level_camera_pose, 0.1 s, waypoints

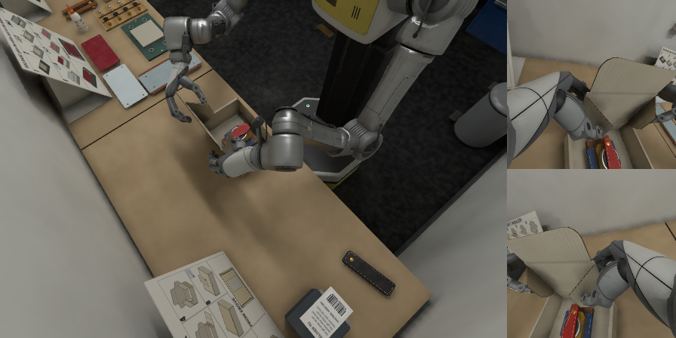R -214 681 495, 56 61 -56, -79 21 -57, 49, tips 13 17 134, 25 82 135, 6 82 135, -11 83 131. L -122 682 366, -36 60 71, 79 -21 57, 53, tips 13 -14 134, 24 -83 135, 6 -82 136, -11 -84 132. Base. Camera 1654, -5 91 40, 100 5 0
R446670374556561444421521443049t500500500i500500500m500500500r500500500 L469670341464560571579479557053t500500500i500500500m500500500r500500500 B500500500

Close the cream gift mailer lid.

R447670370556561444421521443044t500497499i500492500m500492500r500492500 L467671343464561571579479558046t500501500i500508500m500508500r500509500
